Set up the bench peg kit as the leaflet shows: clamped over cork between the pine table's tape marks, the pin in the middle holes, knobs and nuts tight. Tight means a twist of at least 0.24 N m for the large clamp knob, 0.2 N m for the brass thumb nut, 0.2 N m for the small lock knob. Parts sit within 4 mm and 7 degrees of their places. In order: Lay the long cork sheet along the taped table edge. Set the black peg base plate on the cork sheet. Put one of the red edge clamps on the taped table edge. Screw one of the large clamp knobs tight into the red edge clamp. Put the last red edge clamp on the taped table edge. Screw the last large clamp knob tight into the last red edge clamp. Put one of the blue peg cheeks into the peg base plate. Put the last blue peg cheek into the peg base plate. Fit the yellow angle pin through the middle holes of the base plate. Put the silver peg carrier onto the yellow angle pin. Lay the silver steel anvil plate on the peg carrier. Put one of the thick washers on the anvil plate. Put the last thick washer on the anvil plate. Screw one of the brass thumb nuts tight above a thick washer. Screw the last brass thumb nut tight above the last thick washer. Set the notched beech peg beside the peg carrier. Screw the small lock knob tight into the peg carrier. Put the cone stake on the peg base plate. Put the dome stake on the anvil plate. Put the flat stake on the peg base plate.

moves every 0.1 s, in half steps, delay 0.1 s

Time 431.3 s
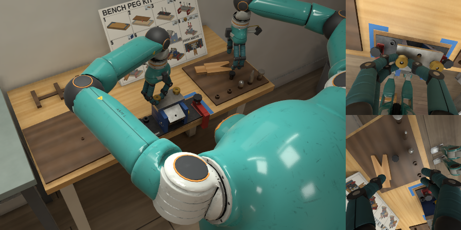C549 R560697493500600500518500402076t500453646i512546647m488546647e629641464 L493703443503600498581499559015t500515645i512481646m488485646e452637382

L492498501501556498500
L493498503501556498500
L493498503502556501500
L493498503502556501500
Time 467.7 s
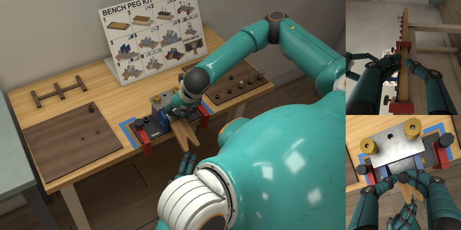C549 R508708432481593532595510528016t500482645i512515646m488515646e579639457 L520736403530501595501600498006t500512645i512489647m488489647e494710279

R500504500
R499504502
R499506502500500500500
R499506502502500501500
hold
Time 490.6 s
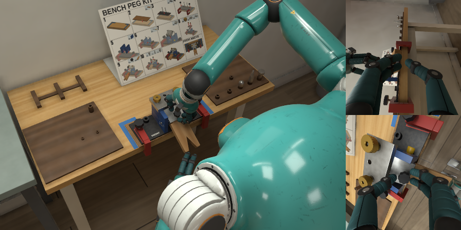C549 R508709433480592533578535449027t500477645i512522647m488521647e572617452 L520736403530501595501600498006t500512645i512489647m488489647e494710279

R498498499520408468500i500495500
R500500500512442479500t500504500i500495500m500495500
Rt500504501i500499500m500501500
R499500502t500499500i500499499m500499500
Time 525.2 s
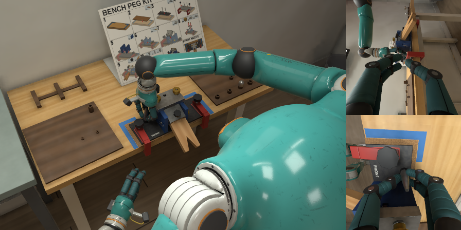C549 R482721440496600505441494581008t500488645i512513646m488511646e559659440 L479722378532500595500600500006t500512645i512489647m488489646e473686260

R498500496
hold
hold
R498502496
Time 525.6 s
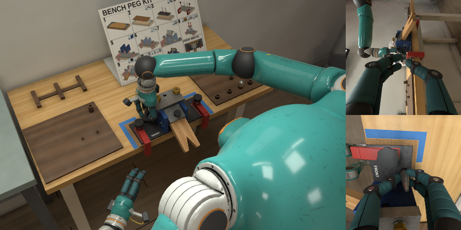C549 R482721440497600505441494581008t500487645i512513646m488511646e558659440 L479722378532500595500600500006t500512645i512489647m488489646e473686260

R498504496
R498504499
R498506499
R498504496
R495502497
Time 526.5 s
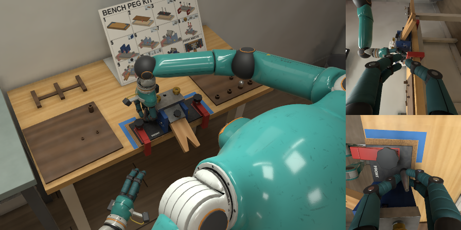C549 R481721440497600505441494581008t500487645i512513646m488511646e558659440 L479722378532500595500600500006t500512645i512489647m488489646e473686260

hold
R498506499
R499504502
R498502503
R497502505
R499500504
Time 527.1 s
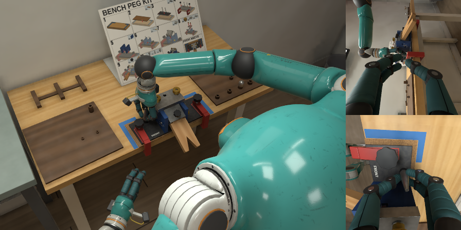C549 R481721440497600505441494581008t500487645i512513646m488511646e558659440 L479722378532500595500600500006t500512645i512489647m488489646e473686260

hold
R500500503
R502502501
R499504502
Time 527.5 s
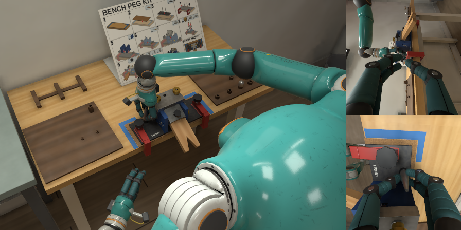C549 R481721440496600505441494581008t500487645i512513646m488511646e558659440 L479722378532500595500600500006t500512645i512489647m488489646e473686260

R499506502
hold
R502504504
R504502505
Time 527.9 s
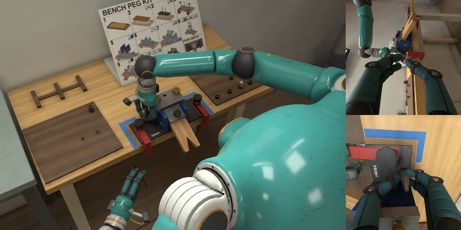C549 R481721440496600505441494581008t500487645i512513646m488511646e558659440 L479722378532500595500600500006t500512645i512489647m488489646e473686260

R504502505
R504502505
R505500503
R503500502
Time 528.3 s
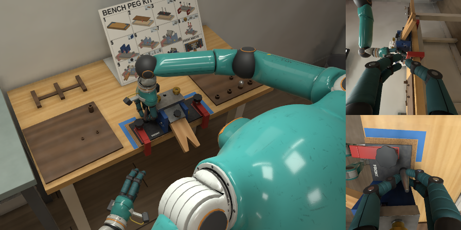C549 R482721440496600505441494581008t500487645i512513646m488511646e559659440 L479722378532500595500600500006t500512645i512489647m488489646e473686260

R502504501
hold
R502506501
hold
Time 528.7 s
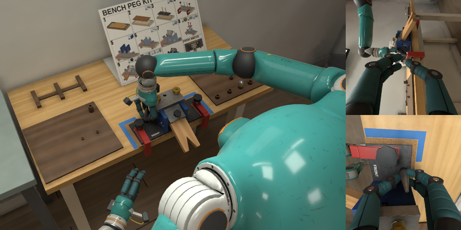C549 R482721440496600505441494581008t500487645i512513646m488511647e559659440 L479722378532500595500600500006t500512645i512489647m488489646e473686260

hold
R507502500
R504502501
R502504501
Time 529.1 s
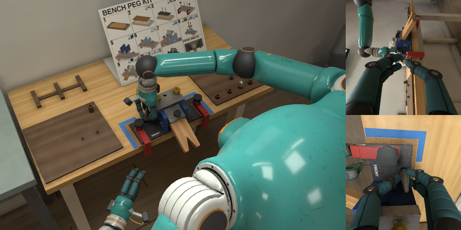C549 R482721440496600505441494581008t500487645i512513646m488511647e559659441 L479722378532500595500600500006t500512645i512489647m488489646e473686260

hold
R502506501
R500508500
R503506500
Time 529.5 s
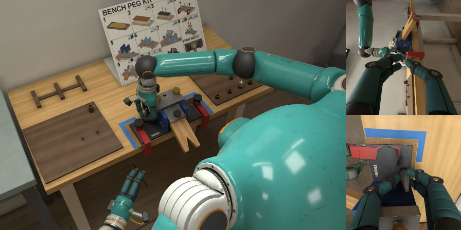C549 R482721440496600505441494581008t500487645i512513646m488511647e559659440 L479722378532500595500600500006t500512645i512489647m488489646e473686260

R506502499
R503504500
hold
hold
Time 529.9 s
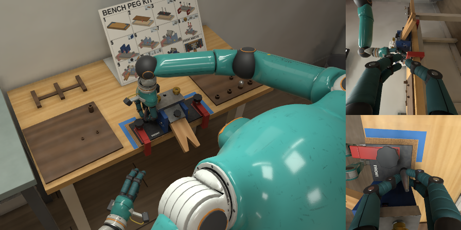C549 R482721440496600505441494581008t500487645i512513646m488511647e559659440 L479722378532500595500600500006t500512645i512489647m488489646e473686260

R500506500
hold
R503504500
R505502496
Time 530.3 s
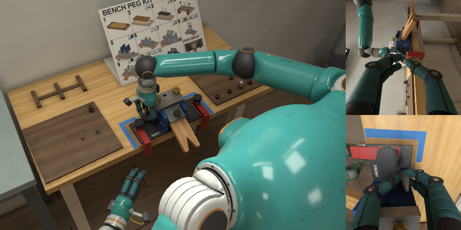C549 R482721440496600505441494581008t500487645i512513646m488511647e559659440 L479722378532500595500600500006t500512645i512489647m488489646e473686260

R505502493
R503500495
Ri500487495m500491497
R501500496
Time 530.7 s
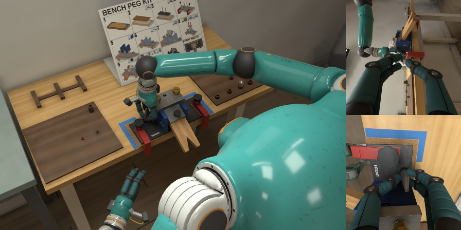C549 R482721440496600505441493581008t500488644i512514646m488512647e559660441 L479722378532500595500600500006t500512645i512489647m488489646e473686260

R500502497
R500504497
hold
R501506496
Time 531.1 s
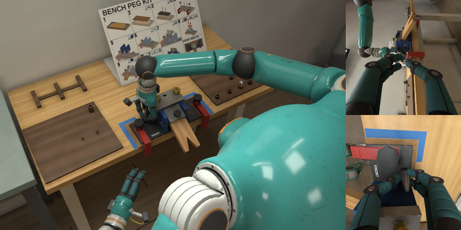C549 R482721440496600505441494581007t500488644i512514646m488511647e559660440 L479722378532500595500600500006t500512645i512489647m488489646e473686260

R502506494
R503504492
R499502494
R498502496
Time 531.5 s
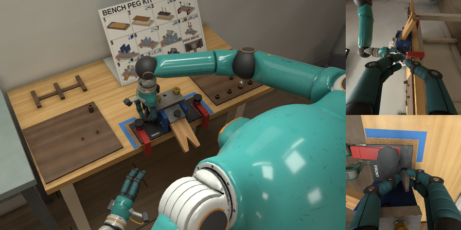C549 R482721440496600505441493581007t500488644i512514646m488511647e559660440 L479722378532500595500600500006t500512645i512489647m488489646e473686260

R498504496
hold
R500506497
hold
R496504495
R496502495
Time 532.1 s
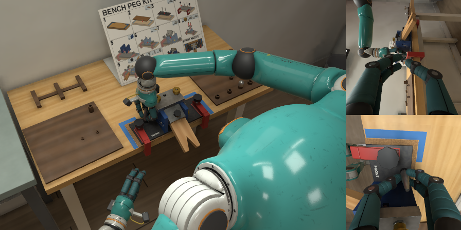C549 R482721440496600505441494581007t500488644i512514646m488511647e558660440 L479722378532500595500600500006t500512645i512489647m488489646e473686260

R497502493
R495500494
R495500497
R497500498
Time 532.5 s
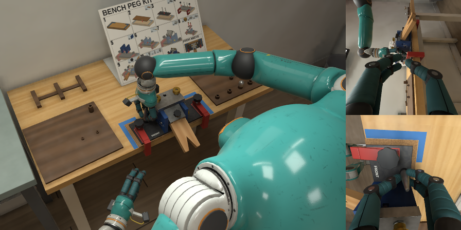C549 R481721440497600505442494581007t500488644i512514646m488511647e558659440 L479722378532500595500600500006t500512645i512489647m488489646e473686260

R498502499
R498504499
hold
R497504498
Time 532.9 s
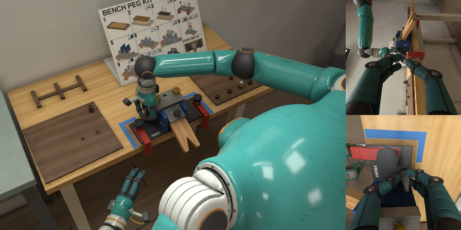C549 R481721440497600505441494581007t500488645i512513646m488511647e558659440 L479722378532500595500600500006t500512645i512489647m488489646e473686260

R495504497
R496500499
R498502499
hold
R500504500
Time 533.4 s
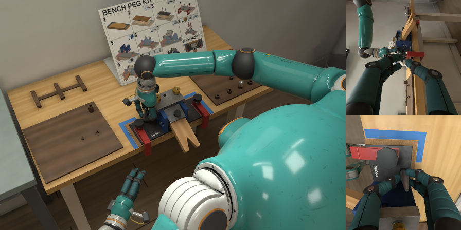C549 R481721440497600505441494581007t500487645i512513646m488511647e558659440 L479722378532500595500600500006t500512645i512489647m488489646e473686260

hold
R498506499
R497504500
R496502502
hold
R496500502
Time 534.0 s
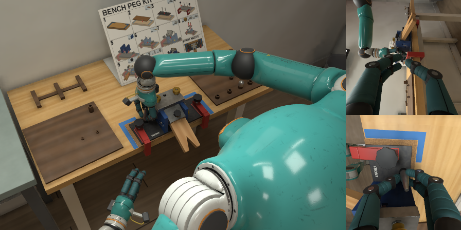C549 R481721440497600505441494581007t500487645i512513646m488511647e558659440 L479722378532500595500600500006t500512645i512489647m488489646e473686260

R499498502
R502502501
hold
R499504502
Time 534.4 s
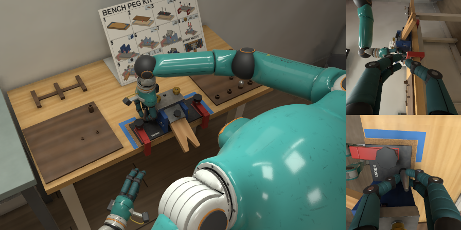C549 R481721440496600505441494581007t500487645i512513646m488510647e558659440 L479722378532500595500600500006t500512645i512489647m488489646e473686260

R500506500
R499506502
R499504504
R501502506
R502502501
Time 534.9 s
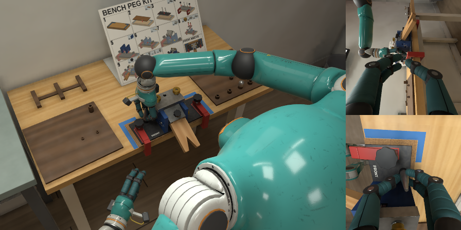C549 R481721440496600505441494581007t500487645i512513646m488510647e558659440 L479722378532500595500600500006t500512645i512489647m488489646e473686260

hold
R500504500
hold
R500506500
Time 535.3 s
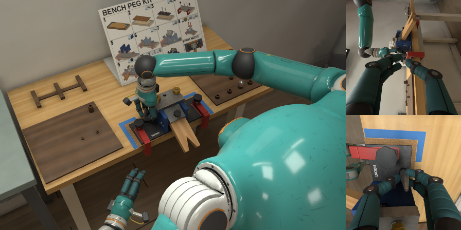C549 R481721440496600505441494581007t500487645i512513646m488510647e558660440 L479722378532500595500600500006t500512645i512489647m488489646e473686260

R502504501
R505502503
hold
R504502505
